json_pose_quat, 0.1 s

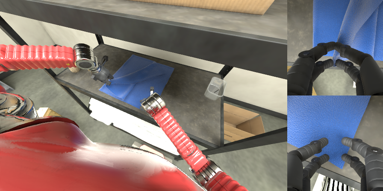R 379 127 905, 45 21 -87, 38 -92 -3, 23, tips 18 -20 147, 18 20 147, -18 20 147, -18 -20 147. L 389 416 987, 35 13 -93, 0 -99 -14, 0, tips 18 4 146, 18 -5 148, -18 -9 144, -18 8 144. Head 25 54. Camera 85 30 1436, 53 24 -81, 42 -91 0
{"right": {"position": [0.379, 0.127, 0.905], "rotation": [0.065, -0.949, -0.183, -0.249], "gripper": 0.023, "thumb": [0.018, -0.020, 0.147], "index": [0.018, 0.020, 0.147], "middle": [-0.018, 0.020, 0.147], "ring": [-0.018, -0.020, 0.147]}, "left": {"position": [0.389, 0.416, 0.987], "rotation": [0.067, -0.982, 0.013, -0.177], "gripper": 0.000, "thumb": [0.018, 0.004, 0.146], "index": [0.018, -0.005, 0.148], "middle": [-0.018, -0.009, 0.144], "ring": [-0.018, 0.008, 0.144]}, "head": [0.430, 0.949]}

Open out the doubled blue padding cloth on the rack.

{"right": {"position": [0.379, 0.127, 0.906], "rotation": [0.053, -0.958, -0.154, -0.235], "gripper": 0.027, "thumb": [0.018, -0.022, 0.147], "index": [0.018, 0.022, 0.147], "middle": [-0.018, 0.022, 0.147], "ring": [-0.018, -0.022, 0.147]}, "left": {"position": [0.389, 0.416, 0.988], "thumb": [0.018, -0.028, 0.124], "index": [0.018, 0.040, 0.110], "middle": [-0.018, 0.027, 0.120], "ring": [-0.018, -0.028, 0.118]}}
